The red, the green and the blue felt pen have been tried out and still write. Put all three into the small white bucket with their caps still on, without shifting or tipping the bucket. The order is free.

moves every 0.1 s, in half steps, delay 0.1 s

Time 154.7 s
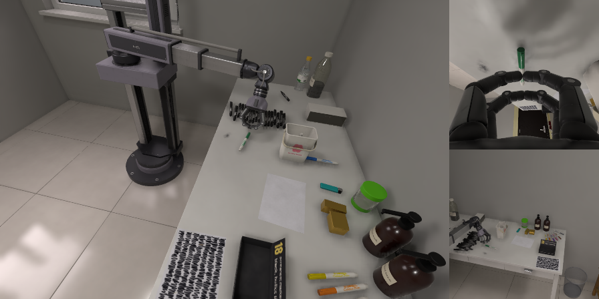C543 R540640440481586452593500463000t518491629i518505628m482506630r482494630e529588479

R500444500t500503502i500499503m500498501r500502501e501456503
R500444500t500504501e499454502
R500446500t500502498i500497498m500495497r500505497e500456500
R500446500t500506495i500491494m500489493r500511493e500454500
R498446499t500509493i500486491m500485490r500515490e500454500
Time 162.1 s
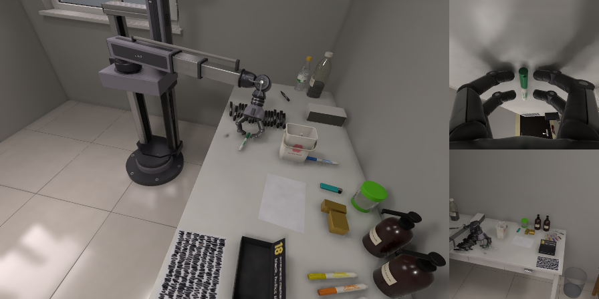C543 R539654440481587454592500461027t518479630i518521630m482522631r482478630e528601479

Rt500499500
hold
Rt500503500i500498500m500497499r500503500
Rt500505501i500496501m500495500r500505500
Rm500495500
Rt500503500i500496500m500495500r500505500
Rt500502500i500495500m500495500r500505500
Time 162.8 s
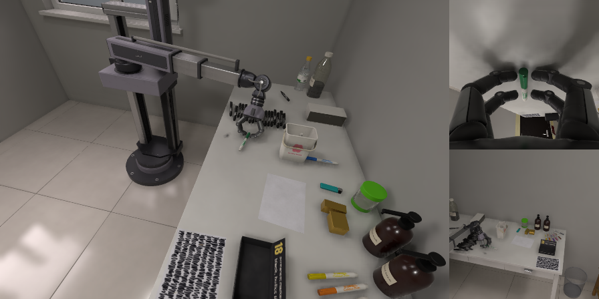C543 R539654440481587454592500461018t518483630i518518630m482517631r482483630e528601479

Rt500502500i500495500m500495500r500505500
Rt500503500i500496500m500495500r500505500
Rt500503500i500496500m500495500r500505500
Rt500499500i500500501m500495500r500505500
Ri500501500m500495500r500505500
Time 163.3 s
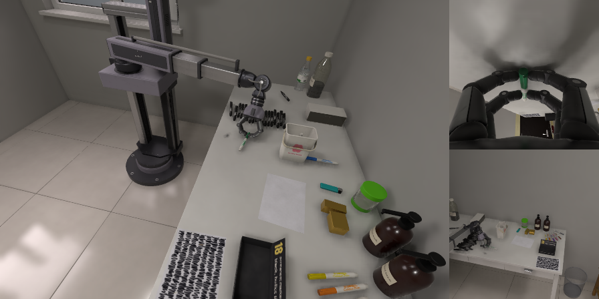C543 R539654440481587454592500461011t518486630i518513630m482510631r482491631e528601479

Rm500495500r500505500
Rt500502499i500497499m500498498r500502498
Rt500506498i500492496m500494495r500506495
Rt500510496i500486493m500489492r500511492
Rt500507497i500490495m500492495r500508495
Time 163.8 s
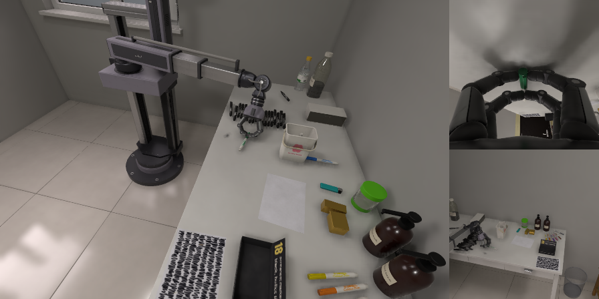C543 R539654440481587454592500461009t518487630i518512630m482506629r482494629e528601479

Rt500503499i500494498m500496498r500504498
hold
R500500500
R500496500
R500486500e502488501
R500474500e502476501
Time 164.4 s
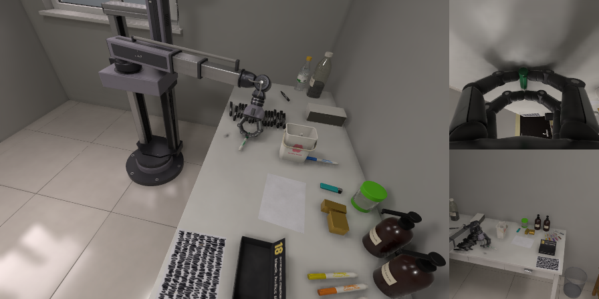C543 R539654440481587454592500461009t518487630i518512630m482506629r482494629e528600479

R500464500e503464499
R500456500e502458501
R500448500e503454502
R500440500e505454508
R500440500e504454505
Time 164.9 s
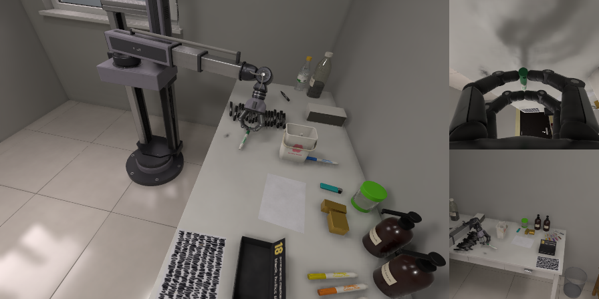C543 R539643440480586453592500461009t518487630i518512630m482506629r482494629e529589480

R500444500e502454501
R500444500e502454501
R500446500e502456501
R500446500e500456500
R498446499e501454498
